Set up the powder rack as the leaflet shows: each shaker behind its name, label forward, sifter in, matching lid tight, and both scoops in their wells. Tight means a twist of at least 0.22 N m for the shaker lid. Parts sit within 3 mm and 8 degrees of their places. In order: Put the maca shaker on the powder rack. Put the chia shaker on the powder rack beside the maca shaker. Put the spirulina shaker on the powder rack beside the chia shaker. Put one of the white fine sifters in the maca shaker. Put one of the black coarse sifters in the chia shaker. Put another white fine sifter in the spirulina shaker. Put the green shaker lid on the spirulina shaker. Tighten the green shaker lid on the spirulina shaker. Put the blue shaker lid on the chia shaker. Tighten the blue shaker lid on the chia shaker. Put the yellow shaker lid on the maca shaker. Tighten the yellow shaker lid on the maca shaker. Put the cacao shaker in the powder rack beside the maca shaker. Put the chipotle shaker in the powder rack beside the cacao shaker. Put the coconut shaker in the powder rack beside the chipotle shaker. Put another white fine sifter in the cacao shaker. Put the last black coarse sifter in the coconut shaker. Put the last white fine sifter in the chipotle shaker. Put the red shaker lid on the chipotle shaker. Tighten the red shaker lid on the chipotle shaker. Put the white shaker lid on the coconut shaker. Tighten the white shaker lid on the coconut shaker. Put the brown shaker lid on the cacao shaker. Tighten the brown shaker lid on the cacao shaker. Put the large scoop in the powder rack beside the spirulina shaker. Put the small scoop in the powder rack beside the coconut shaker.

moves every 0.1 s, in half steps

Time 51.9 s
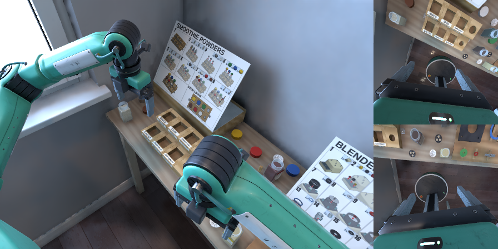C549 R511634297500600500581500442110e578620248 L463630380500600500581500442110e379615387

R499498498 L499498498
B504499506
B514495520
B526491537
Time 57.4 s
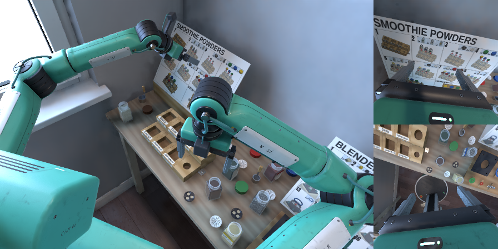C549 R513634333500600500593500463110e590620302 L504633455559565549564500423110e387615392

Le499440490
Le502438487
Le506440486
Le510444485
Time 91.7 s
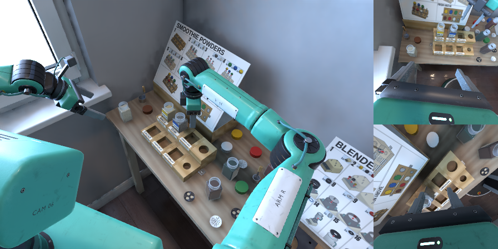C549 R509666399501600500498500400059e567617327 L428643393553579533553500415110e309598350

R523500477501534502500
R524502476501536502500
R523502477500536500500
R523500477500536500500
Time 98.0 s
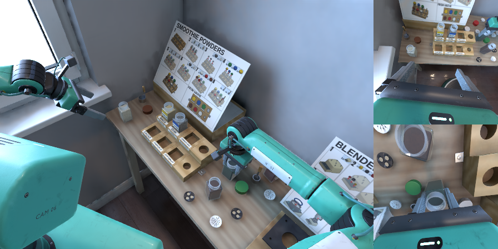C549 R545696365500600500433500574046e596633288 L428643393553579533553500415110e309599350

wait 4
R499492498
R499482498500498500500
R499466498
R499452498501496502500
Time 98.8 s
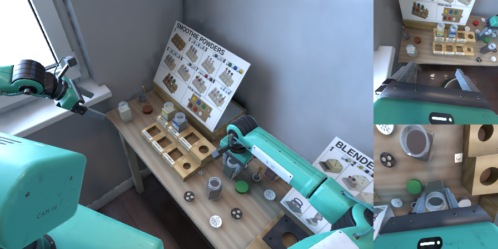C549 R545694365500600500432500574046e597632288 L428643393553579533553500415110e309599350

R499436498501492502500
R498432499500488500500
R493442504500478500500
R488462510500468500500e493478519
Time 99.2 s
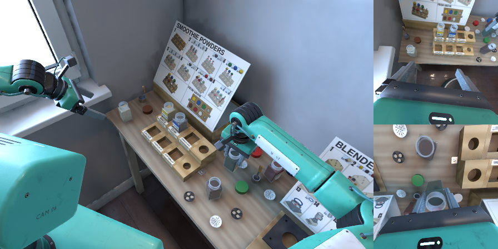C549 R544680365500600500427500568046e597627289 L428643393553579533553500415110e309599350

R487476512500464500500
R485484513500464500500
R484488511500464500500
R486488510502464499500
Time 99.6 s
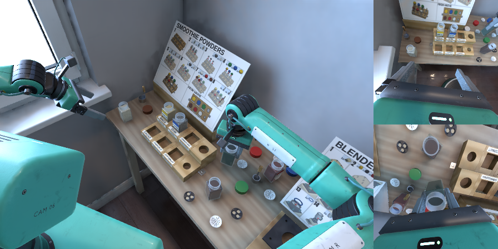C549 R541676368500600500411500546046e595624293 L428643393553579533553500415110e309599350

R486488510502464499500
R486488510500462500500
R486490510500464500500
R484490511500466500500
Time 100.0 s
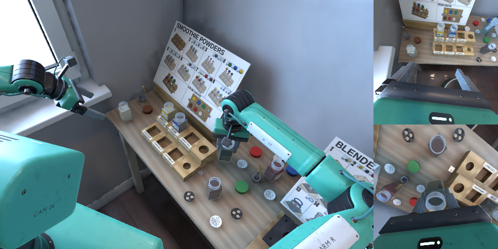C549 R538674372500600500401500515046e593624297 L428643393553579533553500415110e309599350

R484486509500464500500
R486486508500464500500
R486486510500464500500
R486488510500464500500
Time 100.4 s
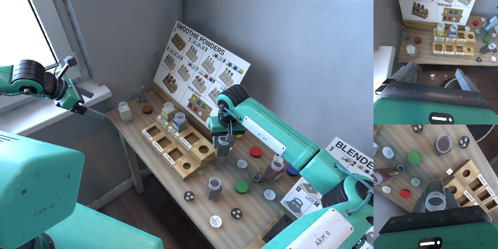C549 R534671374500600500401500487046e591622301 L428643393553579533553500415110e309599350

R486488510502464501500
R484488509502464501500
R484488509500464500500
R484490511500464500500
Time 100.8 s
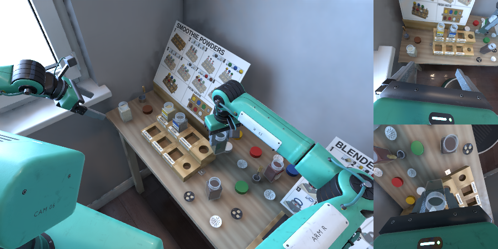C549 R531669377500600500408500460046e589622304 L428643393553579533553500415110e309599350

R487492512500464500500
R487492512500464500500
R486494510500462500500
R486494510502464499500
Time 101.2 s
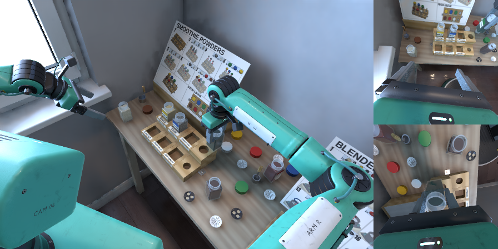C549 R528668380500600500423500436046e586621308 L428643393553579533553500415110e309599350

R486496510502464499500
R486498510500464500500
R484498511500464500500
R482498511500464500500
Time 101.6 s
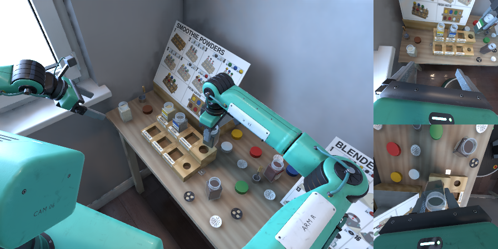C549 R524668383500600500444500417046e583621311 L428643393553579533553500415110e309599350

R484498509500464500500
R484498509500464500500
R484498509500464500500
R484498511500464500500
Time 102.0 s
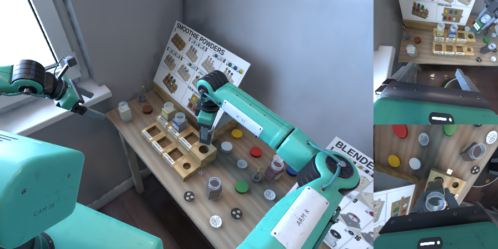C549 R521668386500600500469500405046e580620315 L428643393553579533553500415110e309599350

R484498511502464499500
R484500509502464501500
R486500508501464502500
R486498510500464500500
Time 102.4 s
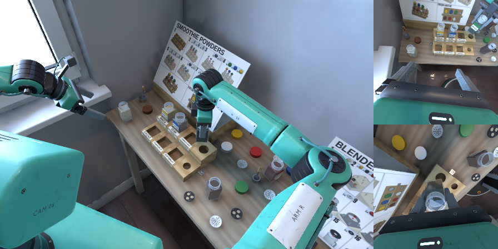C549 R517668388500600500493500400046e578621318 L428643393553579533553500415110e309599350

R484498511500464500500
R484498511500464500500
R484498511500462500500
R486498508502464499500
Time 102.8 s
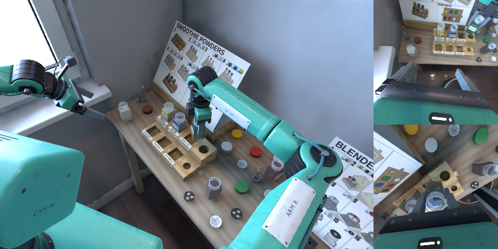C549 R514668391500600500521500402046e574620321 L428643393553579533553500415110e309599350

R486498508502464499500
R484498511500464500500
R486498510500466500500
R488500508500470500500
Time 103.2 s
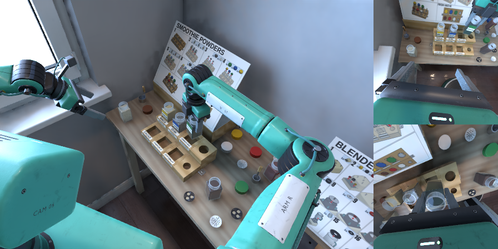C549 R510669394500600500547500412046e571620324 L428643393553579533553500415110e309599350

R489510505500476500500
R491522505500480500500
R496530501501486502500
R499530498
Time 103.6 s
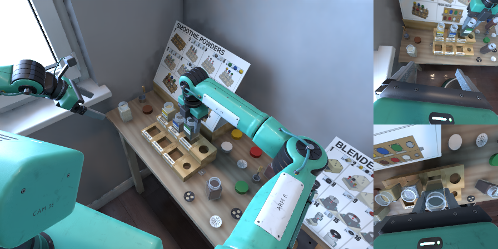C549 R508673396500600500563500422046e569622325 L428643393553579533553500415110e309599350

R501522498502498499500
R499512498
R499504498500500500500
hold
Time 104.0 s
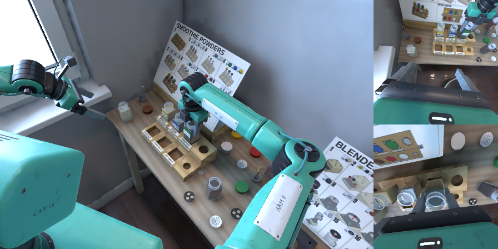C549 R508677396500600500564500423046e569624325 L428643393553579533553500415110e309599350

hold
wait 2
R505498496
R506500498
hold
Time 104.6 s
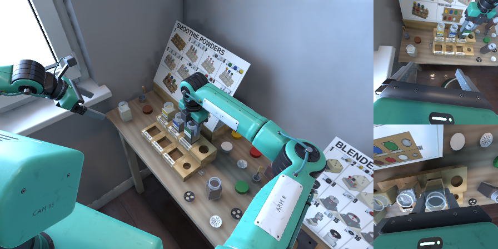C549 R508678396500600500564500423046e569624325 L428643393553579533553500415110e309599350

R501502498
R503504495
R503506495
R501506498
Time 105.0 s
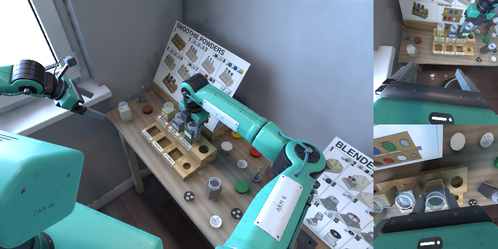C549 R509679396500600500564500423046e569625325 L428643393553579533553500415110e309599350

R499510498
R501498498500500500500
hold
hold
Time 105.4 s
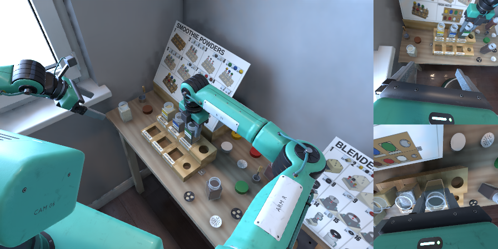C549 R509679396500600500564500423046e569625325 L428643393553579532553500415110e309599350

hold
hold
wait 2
R499496498
R499496498500502500500
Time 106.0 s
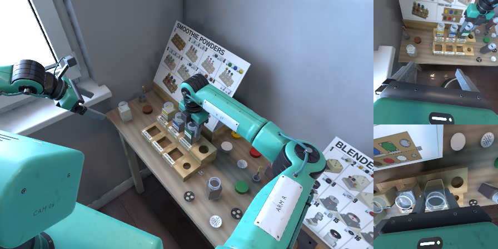C549 R509679396500600500563500423046e569625325 L428643393553579533553500415110e309599350

R498496499
R499498498
R499500498
R501504498
R499508498
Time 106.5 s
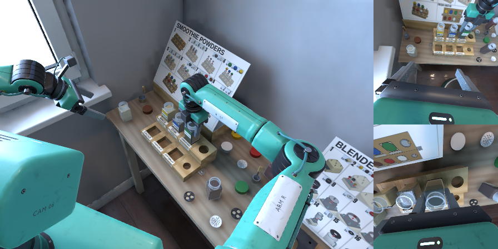C549 R509679396500600500563500422046e569625325 L428643393553579533553500415110e309599350

R499512498
R499510498
R501506498
R501506498
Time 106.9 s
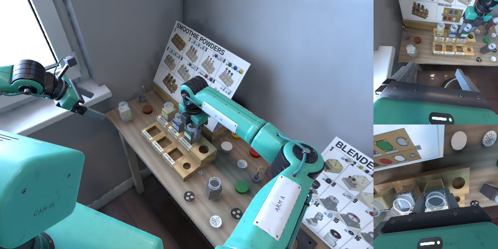C549 R509681396500600500563500422046e569626325 L428643393553579533553500415110e309599350

R499506498
R499508498
R499508498
R499508498
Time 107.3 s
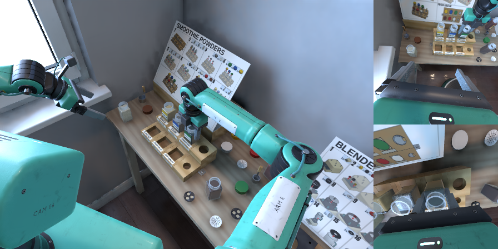C549 R509683396500600500563500422046e569627325 L428643393553579533553500415110e309599350

R499506496
R499506496
R499508496
R501498498
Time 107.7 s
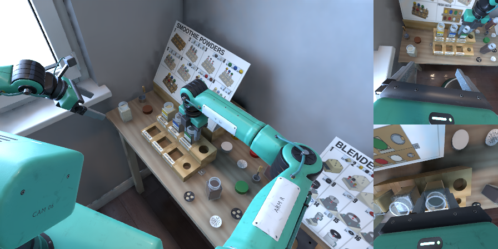C549 R509684396500600500563500422046e569628325 L428643393553578533553500415110e309599350

hold
hold
hold
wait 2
R499498496500500500515
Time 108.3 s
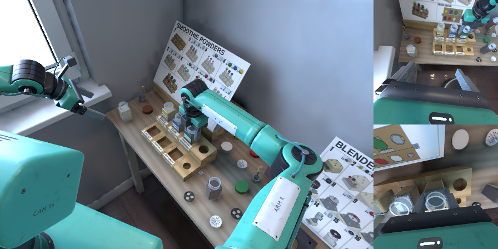C549 R509684396500600500563500422048e569628325 L428643393553579533553500415110e309599350

R499498496500500500513
hold
hold
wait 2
R501492498
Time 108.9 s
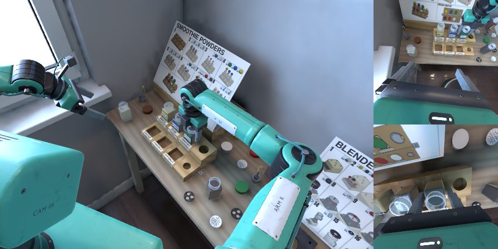C549 R508684396500600500563500422059e569628325 L428643393553579533553500415110e309599350

R501482498
R501470498
R501458498
R503442497
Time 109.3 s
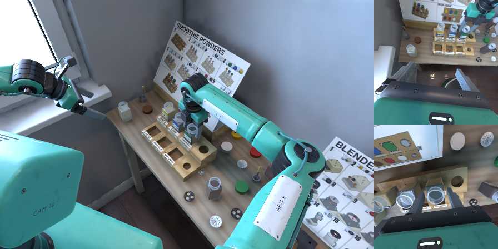C549 R508678396500600500563500422059e569625325 L428643393553579533553500415110e309599350

R507434496500504500500
R519448488500516500500
R534468482500528500500
R542486480500534500500
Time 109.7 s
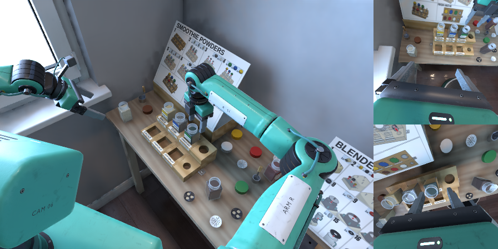C549 R514667394500600500551500414059e572619323 L428643393553578533553500415110e309599350

R543496482500536500500
R541502482500536500500
R542504480500536500500
R543504482500534500500
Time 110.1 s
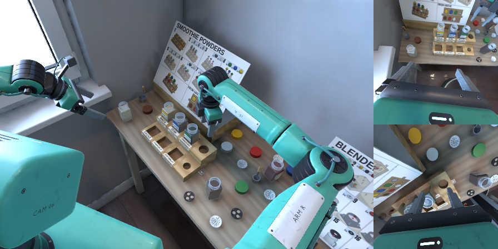C549 R523668390500600500525500403059e579620317 L428643393553579533553500415110e309599350

R543502482500534500500
R543502482500536500500
R543502482500536500500
R541504482500534500500
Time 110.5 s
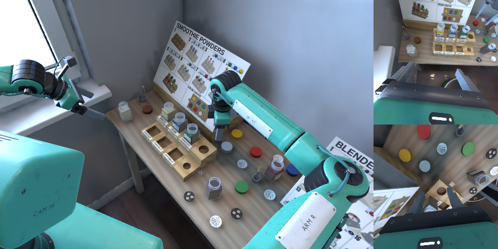C549 R532669387500600500498500400059e584621311 L428643393553579533553500415110e309599350

R541504482500536500500
R543502483500536500500
R543502483500534500500
R543502482500534500500
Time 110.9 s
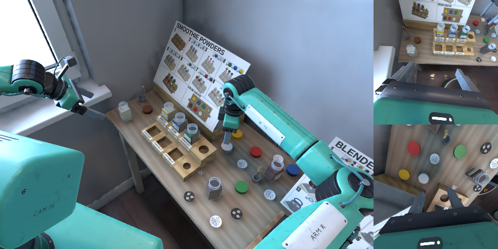C549 R541670383500600500471500404059e589621304 L428643393553579533553500415110e309599350

R541504482500536500500
R543510482500536500500
R541520482500534500503
R539536483500534500500
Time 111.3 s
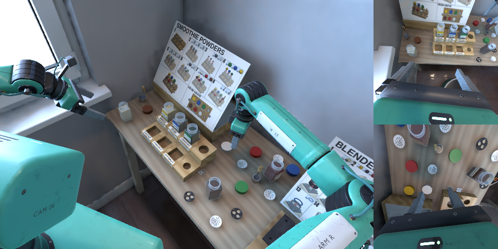C549 R549672380500600500449500414061e593623298 L428643393553579533553500415110e309599350

R536548481500534500493
R531556485500530500500
R525560487500526500493
R519556488500522500500
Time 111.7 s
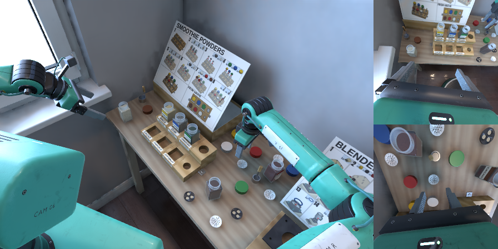C549 R557686377500600499429499429053e595628293 L428643393553579533553500415110e309599350

R516548491500516500500
R513538494502512499500
R509530495502510499500
R505520496500506500500
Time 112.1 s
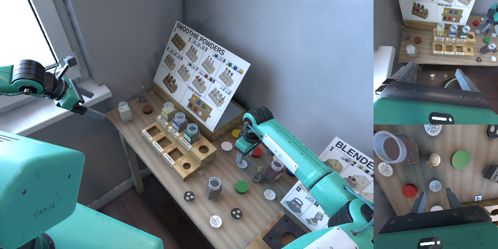C549 R559695376500600500423500436053e595632290 L428643393553579533553500415110e309599350

R504510499500504500500
R501504498
hold
R499498498
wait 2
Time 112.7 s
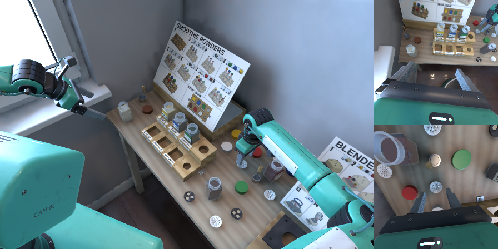C549 R559696376500600500422500437053e595633290 L428643393553579533553500415110e309599350

hold
R499504498500500500503
R499512496
R499522496500500500495
R499530496500500500494
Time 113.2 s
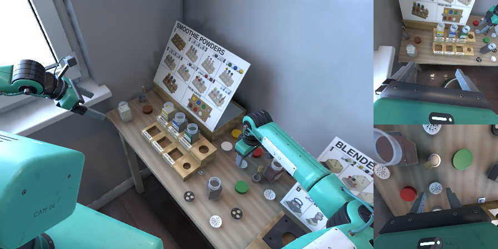C549 R559698376500600500422500437054e595634290 L428643393553579533553500415110e309599350

R499532496e495508505
R499528496
R499518498
R499512498
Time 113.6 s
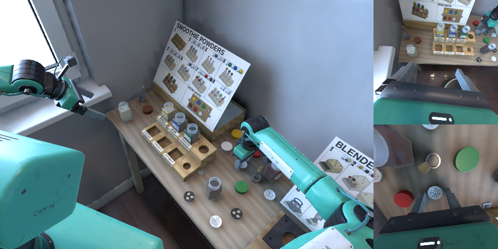C549 R559705376500600500422499437050e594636291 L428643393553579533553500415110e309599350

hold
hold
hold
R499498498502500499497
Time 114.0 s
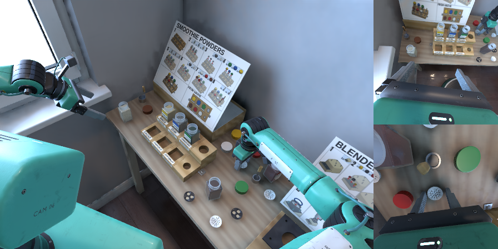C549 R559706376500600500422500437050e594636291 L428643393553579533553500415110e309599350

hold
R501498498500500500497
hold
R499498498500500500497
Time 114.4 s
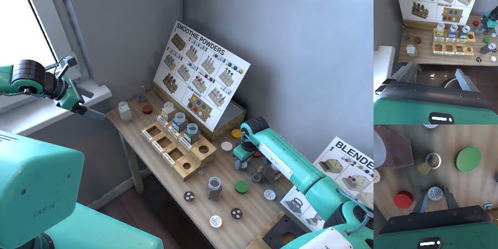C549 R559706376500600500422500437044e594636290 L428643393553579533553500415110e309599350

hold
R499500498500500500497
hold
R499500498500500500497
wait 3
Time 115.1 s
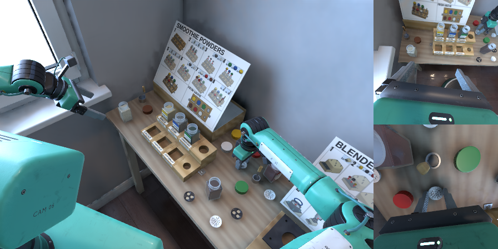C549 R559706376500600500422500437039e594636291 L428643393553579533553500415110e309599350

R502492499
R502484499
R501468498
R501452496
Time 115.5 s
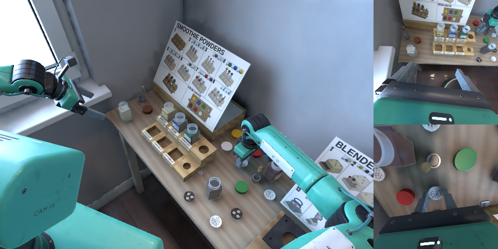C549 R559701376500600500422500437039e595635290 L428643393553579533553500415110e309599350

R501436498
R499422498
R494414502
R486408508
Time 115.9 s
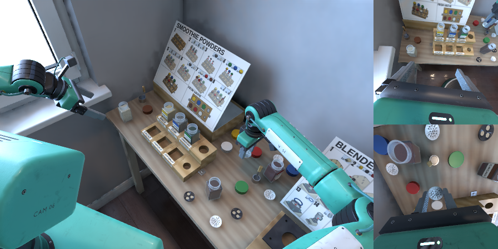C549 R559684376500600500422500437039e596629290 L428643393553579533553500415110e309599350

R470412517
R453424526
R440444536
R431462541
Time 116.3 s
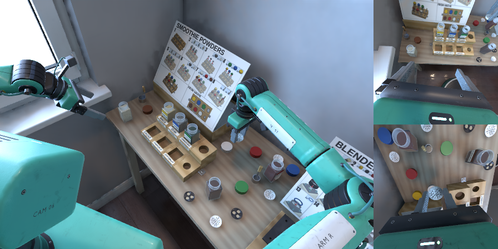C549 R547669383500600500422500437039e592623299 L428643393553579533553500415110e309599350

R426478546
R424488549502500499500e451490568
R420492548 Le503500503
R418490546
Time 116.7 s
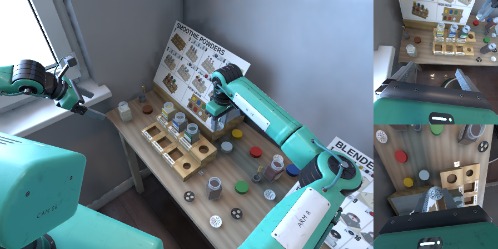C549 R532667393500600500422500437039e581620314 L428643393553579532553500415110e309600350

R420490548
R423496549
R423492551
R421492550
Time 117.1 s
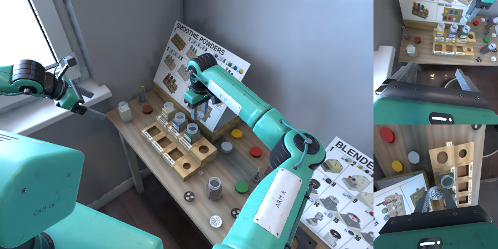C549 R515665404500600500422500437039e567618327 L428643393553579533553500415110e309599350

R422492547
R424494547
R430496545
R437498543
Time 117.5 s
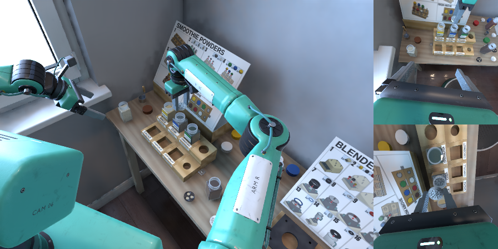C549 R496664417500600500422500437039e549617338 L428643393553579533553500415110e309599350

R446500538
R455502532
R468502526
R476502519
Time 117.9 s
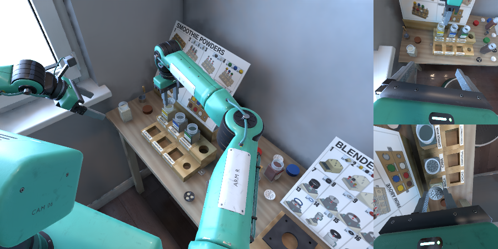C549 R487665423500600500422500437039e535616343 L428643393553579533553500415110e310599350

R485502513
R491502507
hold
R501498498
hold
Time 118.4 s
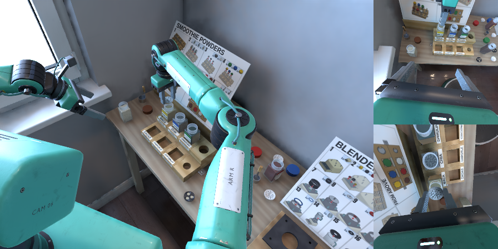C549 R485666426500600500422500437039e531616344 L428643393553579533553500415110e310599350

hold
R501502498
R503508495
R503516495
R503518497
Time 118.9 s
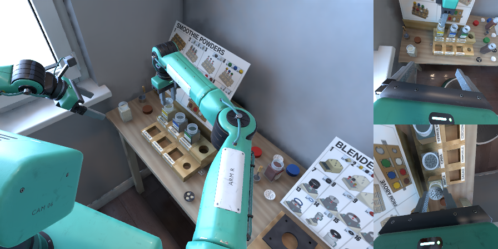C549 R485668426500600500422501437039e531617344 L428643393553579533553500415110e310599350

R503516497
R501510496
R501504496
hold
